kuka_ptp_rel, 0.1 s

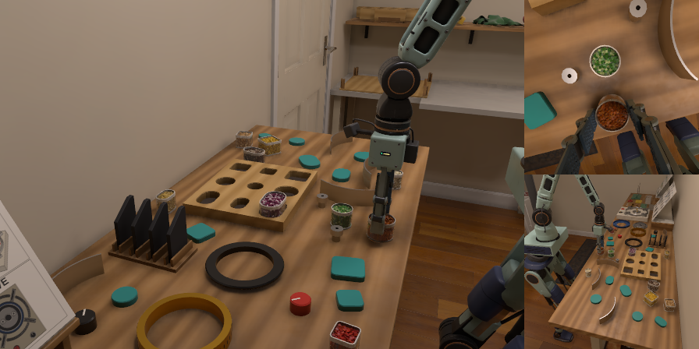R joints -22 20 -9 134 7 26 16, 359 84 47, 0 0 -100, -14 -99 0, 53. Torso joints 406. Base. Camera 386 924 496, 23 -88 -41, -97 -26 0

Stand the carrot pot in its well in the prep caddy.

GRIP(44.0)
